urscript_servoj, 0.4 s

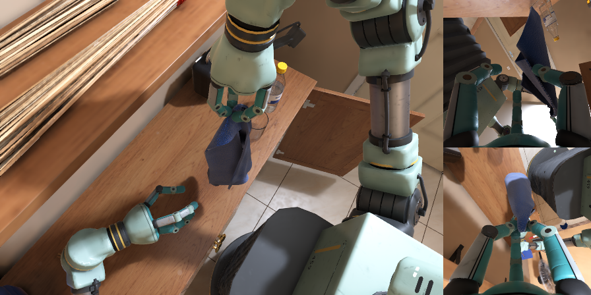R joints 142 26 -94 83 -100 142 62, 391 -127 1246, 2 5 -100, -60 80 2, 0, tips 0 -5 147, 6 11 146, -7 0 146. L joints 58 33 -54 96 -68 85 -2, 413 1 969, -45 -88 -17, 89 -45 0, 60, tips 0 38 146, 33 -19 146, -33 -19 146. Torso joints 265. Camera 283 103 1615, 20 -39 -90, -83 -55 5
servoj([2.4720, 0.4610, -1.6424, 1.4424, -1.7493, 2.4809, 1.0794]) # right
rq_move(254) # right
set_thumb([0.000, -0.005, 0.147]) # right
set_index([0.006, 0.011, 0.146]) # right
set_middle([-0.007, 0.000, 0.146]) # right
servoj([1.0199, 0.5791, -0.9402, 1.6710, -1.1818, 1.4876, -0.0338]) # left
rq_move(148) # left
set_thumb([0.000, 0.038, 0.146]) # left
set_index([0.033, -0.019, 0.146]) # left
set_middle([-0.033, -0.019, 0.146]) # left
set_torso([0.265])

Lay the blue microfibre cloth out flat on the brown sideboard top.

servoj([2.4785, 0.4572, -1.6611, 1.4338, -1.7278, 2.4729, 0.8508]) # right
rq_move(164) # right
set_thumb([0.000, 0.029, 0.120]) # right
set_index([-0.029, -0.016, 0.108]) # right
set_middle([0.032, -0.019, 0.105]) # right
servoj([1.0764, 0.4718, -1.0004, 1.5692, -1.1969, 1.5868, -0.1102]) # left
rq_move(147) # left
set_middle([-0.033, -0.019, 0.147]) # left
